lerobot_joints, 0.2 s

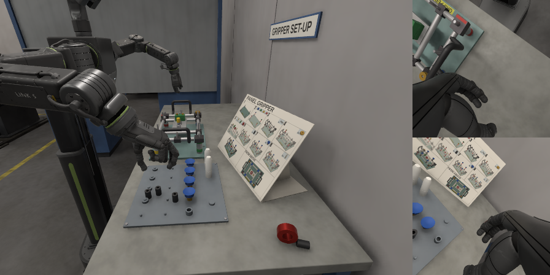R joints 94 115 -98 93 106 -52 -30, 324 -621 223, 0 0 -100, 100 3 0, 46, tips 12 11 104, 20 71 105, 5 67 105, -9 33 54, -18 33 48. L joints 118 65 -130 117 81 -70 -54, 451 347 203, 29 66 -69, 9 70 71, 32, tips 12 -17 104, 20 -61 106, 5 -62 105, -8 -34 55, -18 -33 50. Torso joints 831. Base. Camera 357 -1027 477, 19 88 -43, 98 -21 -1
{"right_j1.pos": 93.9, "right_j2.pos": 114.9, "right_j3.pos": -97.7, "right_j4.pos": 92.9, "right_j5.pos": 105.8, "right_j6.pos": -52.5, "right_j7.pos": -29.8, "right_grip.pos": 57, "right_thumb_x.pos": 12.4, "right_thumb_y.pos": 10.5, "right_thumb_z.pos": 104.5, "right_index_x.pos": 20.1, "right_index_y.pos": 71.4, "right_index_z.pos": 105.5, "right_middle_x.pos": 5.1, "right_middle_y.pos": 67.1, "right_middle_z.pos": 105.4, "right_ring_x.pos": -8.7, "right_ring_y.pos": 33.4, "right_ring_z.pos": 54.3, "right_little_x.pos": -18.4, "right_little_y.pos": 33.1, "right_little_z.pos": 48.3, "left_j1.pos": 117.7, "left_j2.pos": 65.5, "left_j3.pos": -130.2, "left_j4.pos": 117.3, "left_j5.pos": 80.9, "left_j6.pos": -69.6, "left_j7.pos": -53.8, "left_grip.pos": 40, "left_thumb_x.pos": 12.2, "left_thumb_y.pos": -16.8, "left_thumb_z.pos": 104.1, "left_index_x.pos": 19.7, "left_index_y.pos": -61.5, "left_index_z.pos": 105.6, "left_middle_x.pos": 5.4, "left_middle_y.pos": -61.8, "left_middle_z.pos": 104.9, "left_ring_x.pos": -8.0, "left_ring_y.pos": -33.9, "left_ring_z.pos": 55.1, "left_little_x.pos": -18.3, "left_little_y.pos": -33.0, "left_little_z.pos": 50.1, "t1.pos": 830.9, "forward.pos": 0.0, "left.pos": 0.0, "turn_left.pos": 0.0}

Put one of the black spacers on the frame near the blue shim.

{"right_j1.pos": 93.8, "right_j2.pos": 115.5, "right_j3.pos": -98.8, "right_j4.pos": 93.1, "right_j5.pos": 105.9, "right_j6.pos": -51.2, "right_j7.pos": -30.2, "right_grip.pos": 56, "right_thumb_x.pos": 12.5, "right_thumb_y.pos": 10.0, "right_thumb_z.pos": 104.5, "right_index_x.pos": 20.2, "right_index_y.pos": 67.6, "right_index_z.pos": 105.4, "right_middle_x.pos": 5.1, "right_middle_y.pos": 67.2, "right_middle_z.pos": 105.5, "right_ring_x.pos": -8.7, "right_ring_y.pos": 33.4, "right_ring_z.pos": 55.6, "right_little_x.pos": -17.6, "right_little_y.pos": 32.8, "right_little_z.pos": 48.5, "left_j1.pos": 117.7, "left_j2.pos": 65.4, "left_j3.pos": -130.2, "left_j4.pos": 117.2, "left_j5.pos": 80.9, "left_j6.pos": -69.6, "left_j7.pos": -53.8, "left_grip.pos": 40, "left_thumb_x.pos": 12.2, "left_thumb_y.pos": -16.8, "left_thumb_z.pos": 104.1, "left_index_x.pos": 19.7, "left_index_y.pos": -61.5, "left_index_z.pos": 105.6, "left_middle_x.pos": 5.4, "left_middle_y.pos": -61.8, "left_middle_z.pos": 105.0, "left_ring_x.pos": -8.0, "left_ring_y.pos": -33.9, "left_ring_z.pos": 55.1, "left_little_x.pos": -18.3, "left_little_y.pos": -33.0, "left_little_z.pos": 50.1, "t1.pos": 830.9, "forward.pos": 0.0, "left.pos": 0.0, "turn_left.pos": 0.0}
